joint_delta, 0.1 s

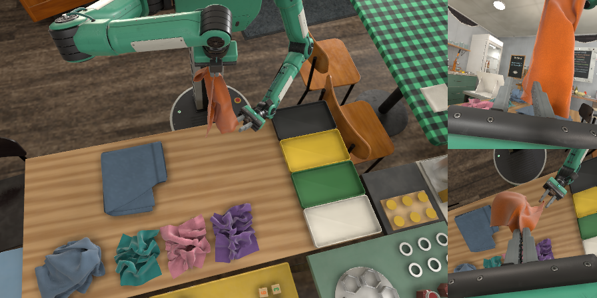R joints 116 32 -86 100 -55 104 -96, 481 -102 573, -17 3 -98, 17 99 0, 3. L joints 6 26 -45 98 -3 35 -152, 482 -3 202, 45 -79 42, -87 -50 0, 31. Torso joints 777. Base. Camera 1034 -239 1293, -39 13 -91, 25 97 3

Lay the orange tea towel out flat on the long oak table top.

R500500500500500500500501 L500500500500500499501497 B500500500
